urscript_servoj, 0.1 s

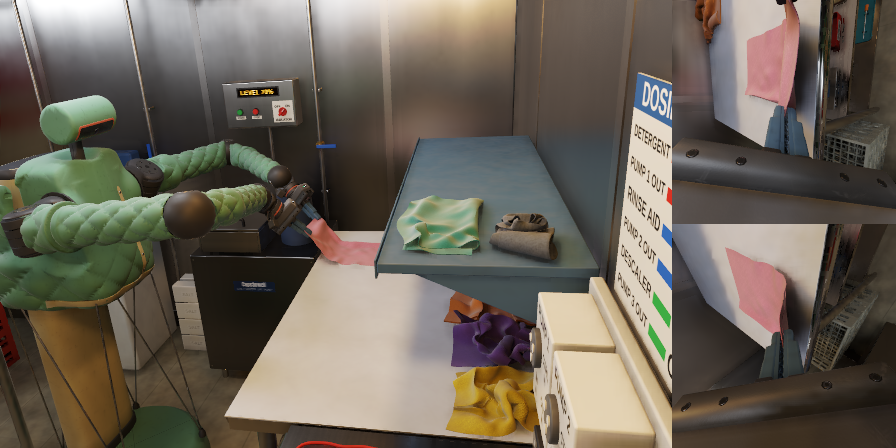R joints 100 10 -102 113 -133 69 4, 680 262 999, 63 34 -70, -66 -24 -71, 2. L joints 55 86 -59 133 58 -44 -49, 668 397 1002, 72 -27 -64, -62 16 -77, 2. Torso joints 629. Base. Camera 1305 -1334 1646, -29 89 -34, 96 28 -8
servoj([1.7392, 0.1710, -1.7821, 1.9724, -2.3208, 1.1975, 0.0701]) # right
rq_move(250) # right
servoj([0.9653, 1.5083, -1.0337, 2.3141, 1.0133, -0.7743, -0.8554]) # left
rq_move(250) # left
set_torso([0.629])
set_base([0.000, 0.000, 0.0000])

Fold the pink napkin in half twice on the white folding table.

servoj([1.7578, 0.1859, -1.7318, 1.9446, -2.1750, 1.1749, 0.0039]) # right
servoj([1.0197, 1.4775, -0.9954, 2.2861, 1.1780, -0.8970, -0.9340]) # left
rq_move(253) # left
set_torso([0.628])
set_base([0.000, 0.000, -0.0001])
